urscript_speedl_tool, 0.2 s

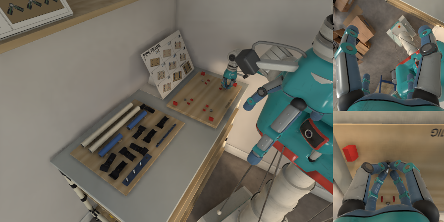R 392 767 1015, 0 100 0, -98 0 -20, 11, tips 0 -12 123, 12 0 123, 0 13 124, -13 0 123. L 178 223 182, 0 100 0, -53 0 85, 126, tips 0 73 123, 73 0 123, 0 -73 123, -73 0 123. Base. Camera 1616, 0 70 72, 100 0 0

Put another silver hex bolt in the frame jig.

speedl(in_tool([0.000, 0.000, 0.000, 0.00, 0.00, 0.00]), a=5) # right
rq_move(234) # right
set_thumb([0.000, 0.000, 0.000]) # right
set_index([0.000, 0.000, 0.000]) # right
set_middle([0.000, 0.000, 0.000]) # right
set_ring([0.000, 0.000, 0.000]) # right
speedl(in_tool([0.000, 0.000, 0.000, 0.00, 0.00, 0.00]), a=5) # left
rq_move(0) # left
set_thumb([0.000, 0.000, 0.000]) # left
set_index([0.000, 0.000, 0.000]) # left
set_middle([0.000, 0.000, 0.000]) # left
set_ring([0.000, 0.000, 0.000]) # left
set_base([0.000, 0.000, 0.00])
